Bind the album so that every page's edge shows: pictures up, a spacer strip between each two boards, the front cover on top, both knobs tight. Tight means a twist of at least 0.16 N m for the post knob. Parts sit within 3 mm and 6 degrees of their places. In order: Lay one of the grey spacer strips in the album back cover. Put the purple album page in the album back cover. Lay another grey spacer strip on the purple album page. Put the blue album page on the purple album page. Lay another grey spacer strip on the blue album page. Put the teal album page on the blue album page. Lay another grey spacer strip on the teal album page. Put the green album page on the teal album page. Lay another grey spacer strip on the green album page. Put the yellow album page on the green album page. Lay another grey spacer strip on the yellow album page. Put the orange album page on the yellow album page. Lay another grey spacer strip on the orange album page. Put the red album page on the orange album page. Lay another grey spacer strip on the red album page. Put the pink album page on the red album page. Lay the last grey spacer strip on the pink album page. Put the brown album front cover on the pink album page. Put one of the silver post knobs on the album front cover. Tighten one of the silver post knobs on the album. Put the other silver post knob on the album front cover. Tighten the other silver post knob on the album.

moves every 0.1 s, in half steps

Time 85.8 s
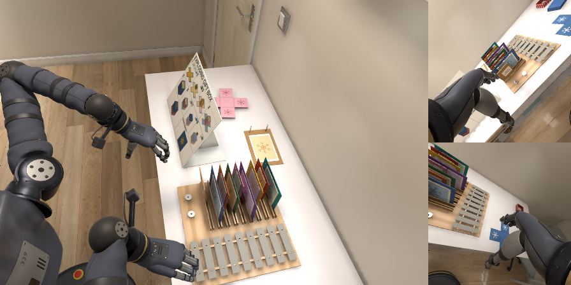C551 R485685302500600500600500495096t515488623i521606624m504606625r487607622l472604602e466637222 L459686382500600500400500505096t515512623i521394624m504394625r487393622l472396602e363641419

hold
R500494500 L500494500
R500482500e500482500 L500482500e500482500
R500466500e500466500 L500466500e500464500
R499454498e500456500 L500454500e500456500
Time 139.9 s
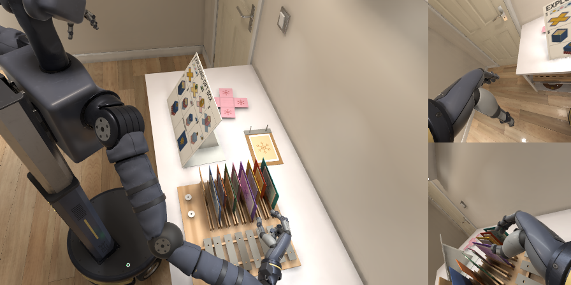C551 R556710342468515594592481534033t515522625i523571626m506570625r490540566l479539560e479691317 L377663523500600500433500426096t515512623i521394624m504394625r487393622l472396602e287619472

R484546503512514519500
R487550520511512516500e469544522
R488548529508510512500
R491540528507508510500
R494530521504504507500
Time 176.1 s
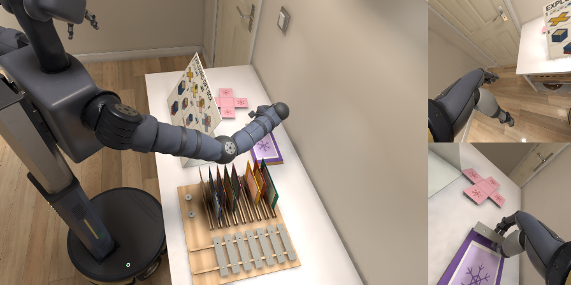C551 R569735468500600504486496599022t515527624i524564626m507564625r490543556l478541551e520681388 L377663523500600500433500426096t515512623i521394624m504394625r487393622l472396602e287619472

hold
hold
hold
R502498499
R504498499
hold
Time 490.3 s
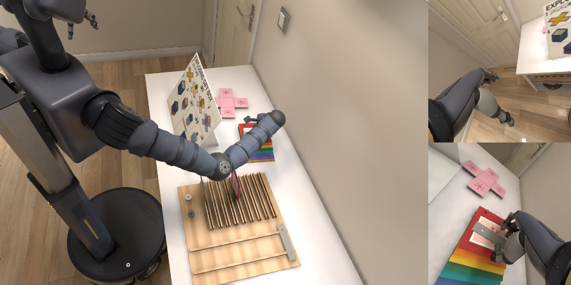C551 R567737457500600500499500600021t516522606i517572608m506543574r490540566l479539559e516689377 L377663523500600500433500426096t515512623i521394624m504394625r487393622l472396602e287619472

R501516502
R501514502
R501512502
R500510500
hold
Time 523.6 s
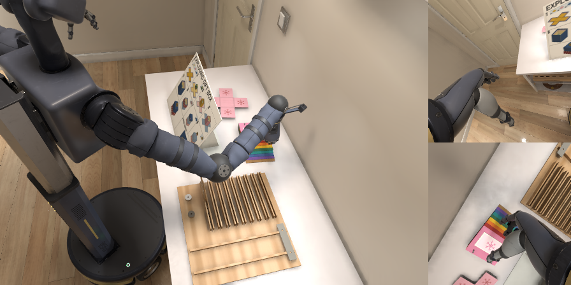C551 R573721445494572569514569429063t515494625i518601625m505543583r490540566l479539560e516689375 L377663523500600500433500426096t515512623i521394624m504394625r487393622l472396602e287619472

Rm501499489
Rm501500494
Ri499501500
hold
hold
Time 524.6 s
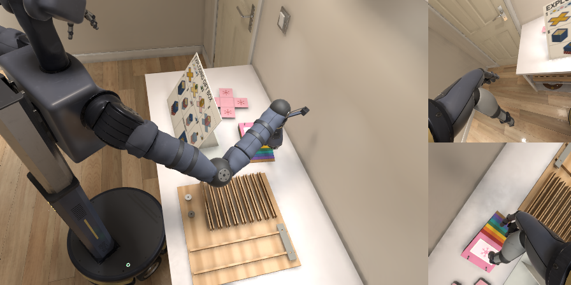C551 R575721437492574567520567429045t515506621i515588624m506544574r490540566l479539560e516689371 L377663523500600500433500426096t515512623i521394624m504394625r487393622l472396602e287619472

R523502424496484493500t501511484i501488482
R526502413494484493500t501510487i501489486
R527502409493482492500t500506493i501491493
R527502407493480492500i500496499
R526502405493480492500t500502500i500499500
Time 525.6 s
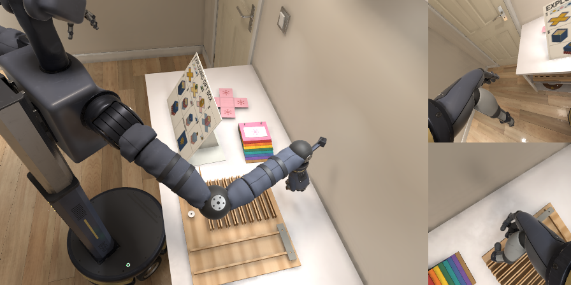C551 R588723388482584552556552435020t517522606i517571607m506544574r490540565l479539559e512678339 L377663523500600500433500426096t515512623i521394624m504394625r487393622l472396602e287619472

R512500421490472486500r500500501
R511500426490470486500t500499500
R512500430490470486500
R511500430490470486500
R507500431488472487500
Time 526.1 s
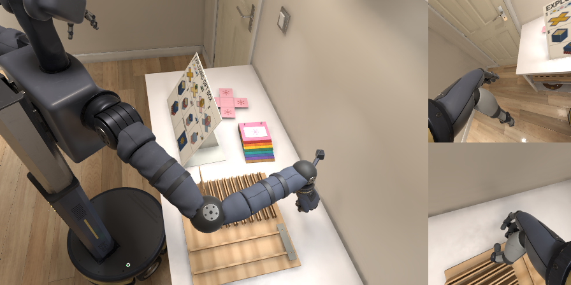C551 R590723367481590538578538450022t517521607i517573608m506544574r490540566l478539560e507671327 L377663523500600500433500426096t515512623i521394624m504394625r487393622l472396602e287619472

R505500434488472487500
R507500438490470486500
R504504444490470488500
R500508452490472488500
R496510459490472486500
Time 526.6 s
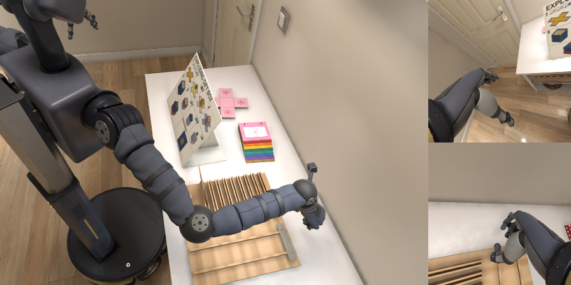C551 R591724352483595525592524470022t517521607i517573608m506544574r490540566l478539560e501671321 L377663523500600500433500426096t515512623i521394624m504394625r487393622l472396602e287619472

R492510467490470486500
R490510474488470487500
R489510478488470487500e472510481
R489510476490470486500
R488508474490470486500
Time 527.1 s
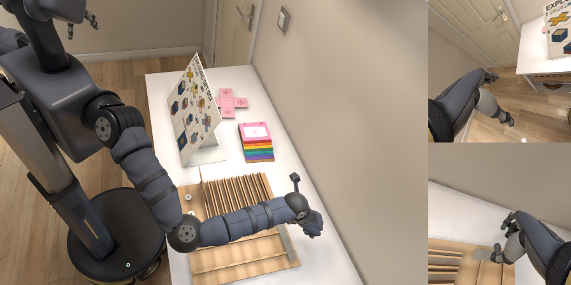C551 R589727344490599511599510496022t517521607i517573608m506544574r490540566l478539560e494675316 L377663523500600500433500426096t515512623i521394624m504394625r487393622l472396602e287619472

R486510475490472486500
R485514477490472486500
R481526477490474488500
R474538476493476490500
R474546483496484493500
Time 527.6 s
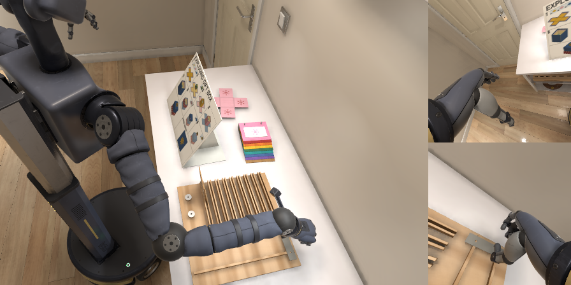C551 R584734337500600501598500519022t517521607i517573608m506544574r490540566l478539560e484680312 L377663523500600500433500426096t515512623i521394624m504394625r487393622l472396602e287619472

R478544490497492497500
R484538494
R489532497
R493524498
R496516499
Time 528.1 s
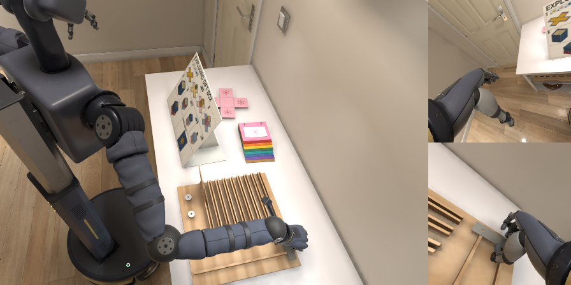C551 R581742336501600500598499521022t517521607i517573608m506544574r490540566l478539560e480684312 L377663523500600500433500426096t515512623i521394624m504394625r487393622l472396602e287619472

R498508501
hold
R500500500
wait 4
R500504500
R498508501
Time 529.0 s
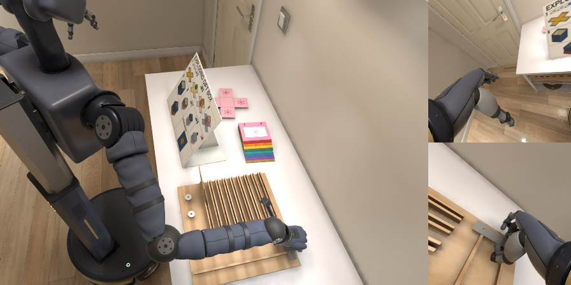C551 R581743336501600500598499521022t517521607i517573608m506544574r490540566l478539560e480685313 L377663523500600500433500426096t515512623i521394624m504394625r487393622l472396602e287619472

R498510501
R499510498
R499508498
R499506498
R499504498
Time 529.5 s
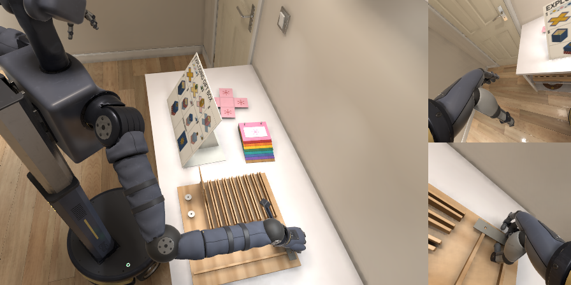C551 R580746336501600500598499521022t517521607i517573608m506544574r490540566l478539560e480686313 L377663523500600500433500426096t515512623i521394624m504394625r487393622l472396602e287619472

R498504501
hold
R500500500
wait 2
Rt500504500i500496500
Rt500505500i500495500
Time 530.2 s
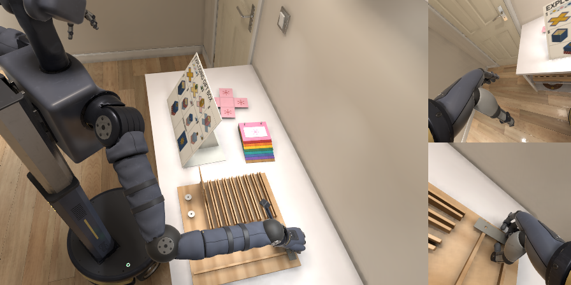C551 R580746336501600500598499521020t517523607i517571608m506544574r490540566l478539560e480686313 L377663523500600500433500426096t515512623i521394624m504394625r487393622l472396602e287619472

Ri500495500
Ri501495500
Rt501502500i501495500
Ri501495500
Rt501503500i500497500
Rt500500499i500498499
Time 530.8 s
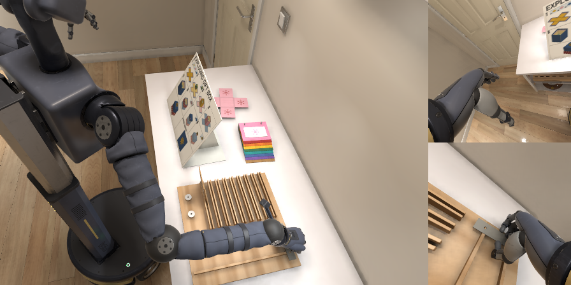C551 R580746336501600500598499521012t517527607i518564608m506544574r490540566l478539560e480686313 L377663523500600500433500426096t515512623i521394624m504394625r487393622l472396602e287619472

Rt499502498i500497498m500500497r500500497l501500497
Rt500502498
Rt500504499i501496499m500500497r500500497
Rm500500497r500500497l500500497
Rm500500497
Ri500495498m500500497r500500497
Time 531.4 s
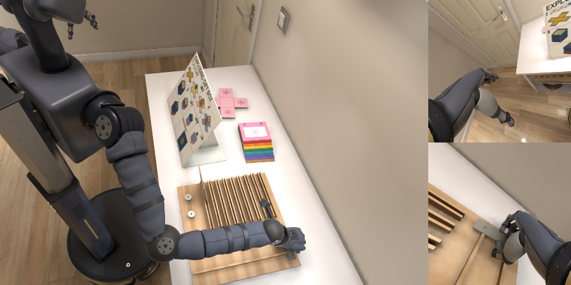C551 R580746336501600500598499521010t517528606i518563608m506544569r490540561l479539555e480686313 L377663523500600500433500426096t515512623i521394624m504394625r487393622l472396602e287619472

Rm500500497r500501497l500501498
hold
Rm500501497
Rr500501499l500501499
hold
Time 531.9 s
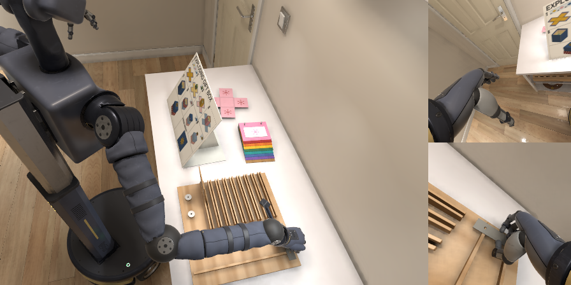C551 R580746336501600500598499521011t517529607i518563608m506545564r490542558l478541553e480686313 L377663523500600500433500426096t515512623i521394624m504394625r487393622l472396602e287619472

hold
R500494500
R501486502e500488494
R501482502
R501480502
R501480502
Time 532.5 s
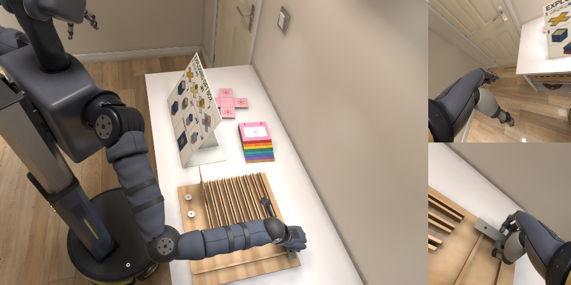C551 R580743336501600500598499521011t517529607i518563608m506545564r490542558l478541552e480684312 L377663523500600500433500426096t515512623i521394624m504394625r487393622l472396602e287619472

R500482500
R500490500
R502496499
hold
R500500500
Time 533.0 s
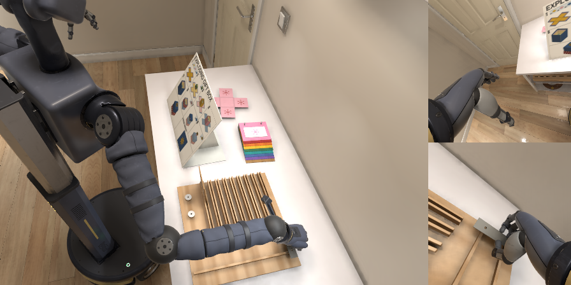C551 R580740336501600500598499521011t517529607i518563608m506545564r490542558l478541552e480683312 L377663523500600500433500426096t515512623i521394624m504394625r487393622l472396602e287619472

hold
hold
R504494501500496500500
R509488503500494500500
R515476508500490500500
R519470515500486500500
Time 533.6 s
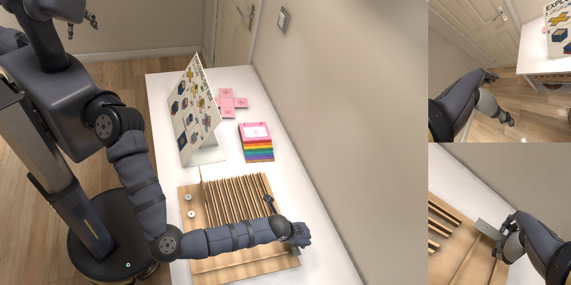C551 R583737337501600500596499527011t517529607i518563608m506545564r490542558l478541552e482682312 L377663523500600500433500426096t515512623i521394624m504394625r487393622l472396602e287619472

R525466522500478500500
R525468528498474501500
R522476531498470499500
R517484535499468498500
R513488536500468500500
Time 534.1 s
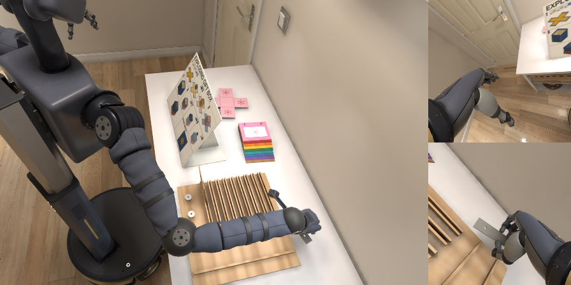C551 R588730345501600499586499551011t517529607i518563608m506545564r490542558l478541552e490677314 L377663523500600500433500426096t515512623i521394624m504394625r487393622l472396602e287619472

R513488536498468501500
R514488533498468501500
R513488536500468500500
R510488541500466500500
R504490549498466501500
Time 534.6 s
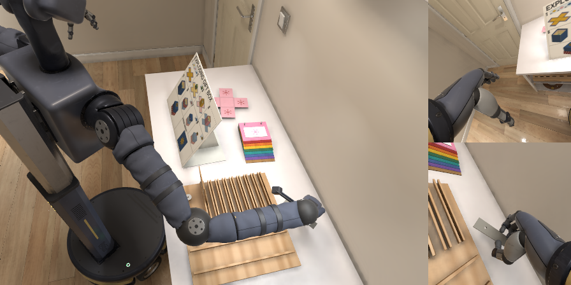C551 R591727356501600498567501575011t517529607i518563608m506545564r490542558l478541552e499674320 L377663523500600500433500426096t515512623i521394624m504394625r487393622l472396602e287619472

R497490566500468500500e527486519
R489492583500470500500
R483496591500470500500
R482498593500470500500
R482500593500470500500
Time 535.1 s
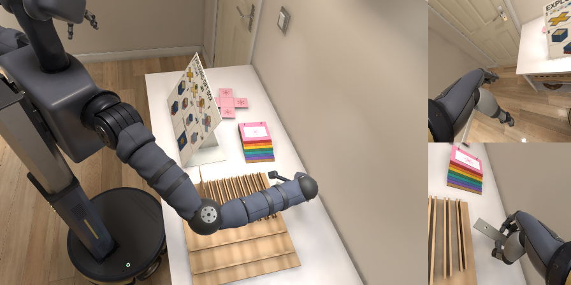C551 R588726378502600497543502590010t517529607i518563608m506545564r490542558l478541552e506672326 L377663523500600500433500426096t515512623i521394624m504394625r487393622l472396602e287619472

R480500594500470500500
R480498594499470498500
R480496594499472498500
R481494591500472500500
R479496592500470500500
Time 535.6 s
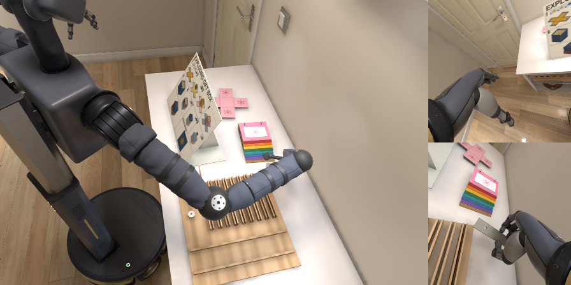C551 R583725403503600497517502599010t517529607i518563608m506545564r490542558l478541552e512677338 L377663523500600500433500426096t515512623i521394624m504394625r487393622l472396602e287619472

R480498594500470500500
R478498596498472501500
R478496594500472500500
R477496592500474500500
R477502592500482500500
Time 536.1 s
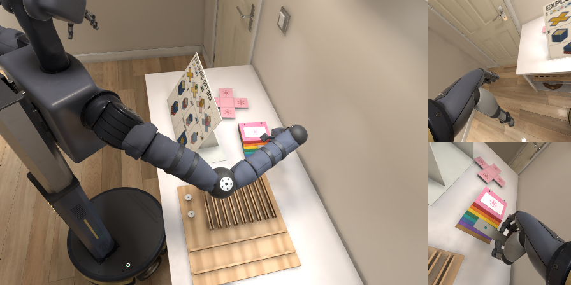C551 R577725428504600497492503600010t517529607i518563608m506545564r490542558l478541552e518682357 L377663523500600500433500426096t515512623i521394624m504394625r487393622l472396602e287619472

R477508592500490500500
R473510591500494500500
R471510592
R470510590
R470512588
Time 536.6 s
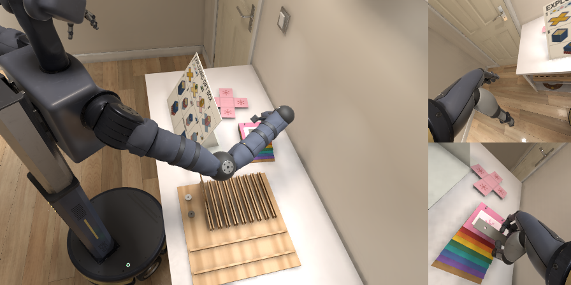C551 R570728453504600497488504599010t517529607i518563608m506545564r490542558l478541552e518685375 L377663523500600500433500426096t515512623i521394624m504394625r487393622l472396602e287619472

R473514583
R477514576
R479516563t499502498r499501499
R481520547
R487524533
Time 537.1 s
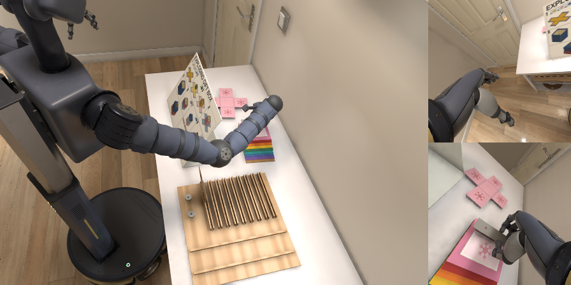C551 R564732470504600497488504599010t517529607i518563608m506545564r490542557l478541552e516687388 L377663523500600500433500426096t515512623i521394624m504394625r487393622l472396602e287619472

R492524523
R496520514
R496516507
hold
hold
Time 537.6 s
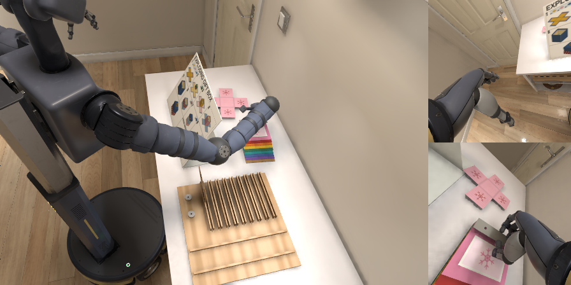C551 R563736473504600497488503599010t517529607i518563608m506545564r490542557l478541552e515688392 L377663523500600500433500426096t515512623i521394624m504394625r487393622l472396602e287619472

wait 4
R500500500
hold
hold
R500504500
R502508501500502500500
hold
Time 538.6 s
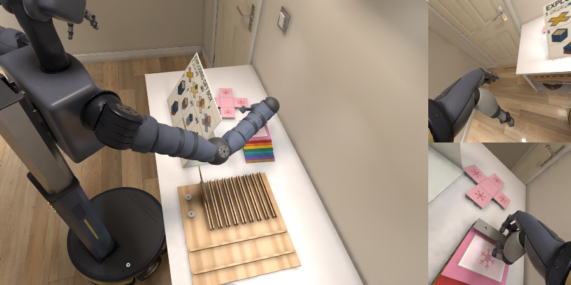C551 R563738473504600497489503599010t517529607i518563608m506545564r490542557l478541552e515688392 L377663523500600500433500426096t515512623i521394624m504394625r487393622l472396602e287619472

hold
hold
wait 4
R499500498500502500500
R499500498500504500500
hold
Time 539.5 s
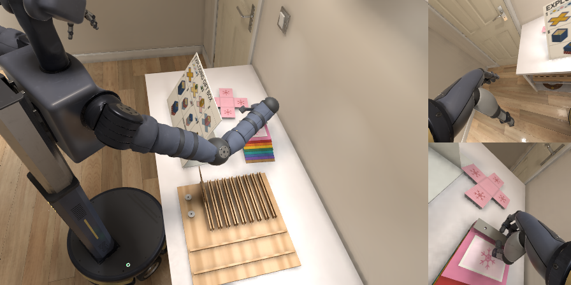C551 R563738472504600497490503599010t517529607i518563608m506545564r490542557l478541552e515688391 L377663523500600500433500426096t515512623i521394624m504394625r487393622l472396602e287619472

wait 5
R501500498
hold
hold
R500502500
R498504501
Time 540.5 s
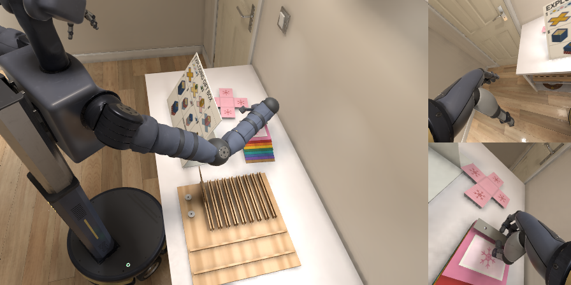C551 R563738472504600497491503599010t517529607i518563608m506545564r490542557l478541552e515688391 L377663523500600500433500426096t515512623i521394624m504394625r487393622l472396602e287619472

R498504501
R500506500
R500506500
R500506500
R500504500
